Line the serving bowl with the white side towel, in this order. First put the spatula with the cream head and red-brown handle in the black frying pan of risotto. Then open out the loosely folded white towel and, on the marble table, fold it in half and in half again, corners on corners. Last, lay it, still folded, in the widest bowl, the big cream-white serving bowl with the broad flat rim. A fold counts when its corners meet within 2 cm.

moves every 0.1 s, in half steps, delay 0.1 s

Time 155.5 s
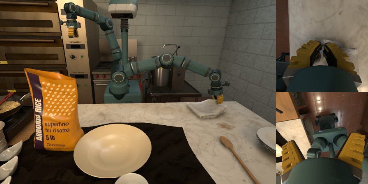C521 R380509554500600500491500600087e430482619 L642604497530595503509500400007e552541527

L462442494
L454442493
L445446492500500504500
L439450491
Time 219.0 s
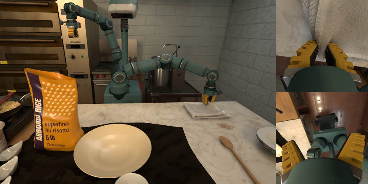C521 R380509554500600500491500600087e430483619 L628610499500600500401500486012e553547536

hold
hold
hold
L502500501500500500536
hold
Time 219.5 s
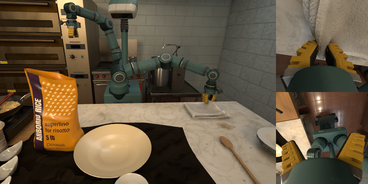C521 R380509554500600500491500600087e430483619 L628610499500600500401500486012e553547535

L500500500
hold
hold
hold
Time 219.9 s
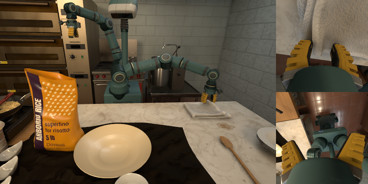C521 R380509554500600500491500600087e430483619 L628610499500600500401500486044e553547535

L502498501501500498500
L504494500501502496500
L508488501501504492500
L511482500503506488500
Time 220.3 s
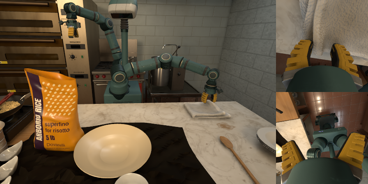C521 R380509554500600500491500600087e430483619 L630608499504600501401504488044e553545536

L512482503503506488500
L508486501502504490500
L506492500500502494500
hold
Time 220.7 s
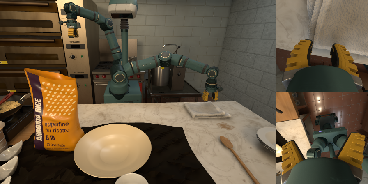C521 R380509554500600500491500600087e430483619 L631605499510599502401510491044e552542537

hold
hold
L504506500
L511512498
L516520498
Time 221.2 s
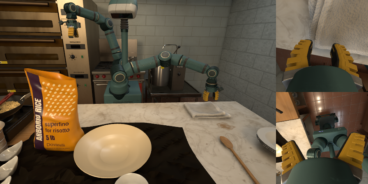C521 R380509554500600500491500600087e430483619 L632606499510599501401510491044e553544535

L517526496498500499500
L513526499
L507520498
L504516500
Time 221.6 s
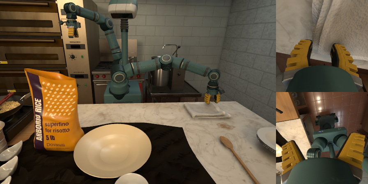C521 R380509554500600500491500600087e430483619 L635611499510599500401510491044e554549533

L502512501
hold
hold
hold
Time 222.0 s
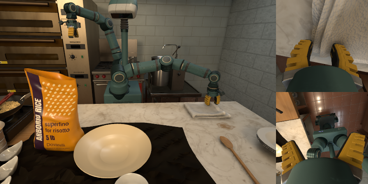C521 R380509554500600500491500600087e430483619 L635613499510599500401510491044e554550533

L503502499500500504500
L503504499501500509485
L501506498
L500504500
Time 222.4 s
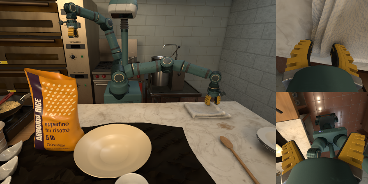C521 R380509554500600500491500600087e430483619 L636613499506600501401506491043e555553530

hold
hold
hold
L502502501500500500490
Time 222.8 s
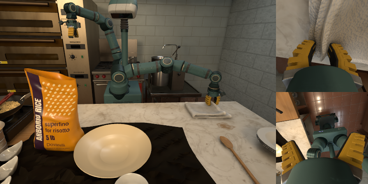C521 R380509554500600500491500600087e430483619 L636614499506600501401506491031e555553530

L502502501500500500490
L500504500500500500490
L500502500500500500490
L502502501500500500490
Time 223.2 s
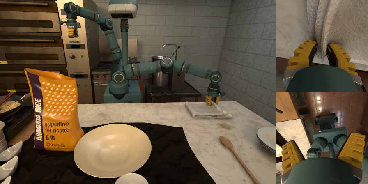C521 R380509554500600500491500600087e430483619 L636614499506600501401506491015e555553530

hold
L500502500500500500493
L500500500501500498493
hold
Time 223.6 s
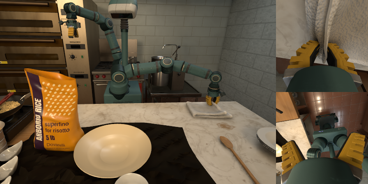C521 R380509554500600500491500600087e430483619 L636614499507600501401507491010e555553530

L500504500500500500500
hold
hold
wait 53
L500496500
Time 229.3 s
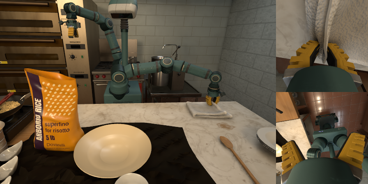C521 R380509554500600500491500600087e430483619 L636614499506600501401506491010e555553530

L500490500
L500484500
L498478499
L498478499
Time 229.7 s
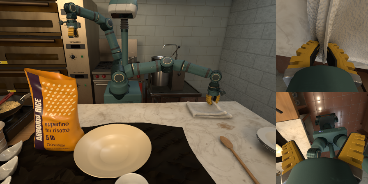C521 R380509554500600500491500600087e430483619 L635611499506600501401506491010e555552530

L498484499
L500494500
hold
hold
hold
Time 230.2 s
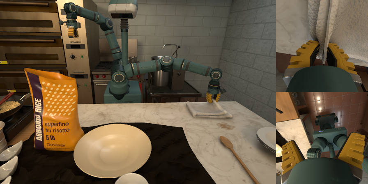C521 R380509554500600500491500600087e430483619 L635609499506600501401507491010e554550530

L496492499
L491482496
L486472497
L483468495
L484472496
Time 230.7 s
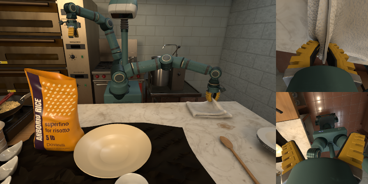C521 R380509554500600500491500600087e430483619 L632603498507600501401507491010e553545533

L489480496
L494488498
hold
L500500500
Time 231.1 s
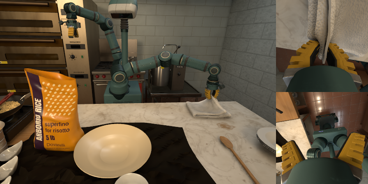C521 R380509554500600500491500600087e430483619 L631600497507600501401507491010e552542534

hold
hold
hold
L498500499492500499500
L497498497483500500500
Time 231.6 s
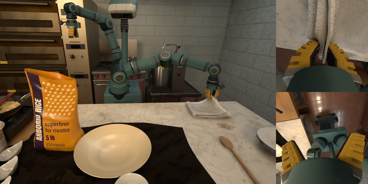C521 R380509554500600500491500600087e430483619 L631601497507600499401507491010e552542535

L497494497475500499500
L496494494467500498500
L494494493463500496500e493498555
L494494493465500497500e490496548
